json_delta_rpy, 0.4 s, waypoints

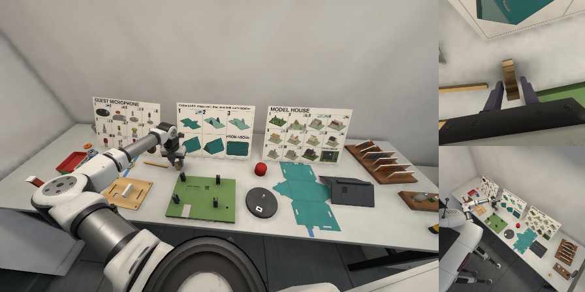R 773 96 39, 0 0 -100, -32 -95 0, 36. Base. Camera 250 -17 650, 70 -15 -70, -21 -98 0

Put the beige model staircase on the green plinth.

{"arm": {"position": {"x": -0.2, "y": 0.2, "z": -0.3}, "rotation": {"roll": 0.0, "pitch": -0.1, "yaw": 0.0}, "grip": 0.00}}
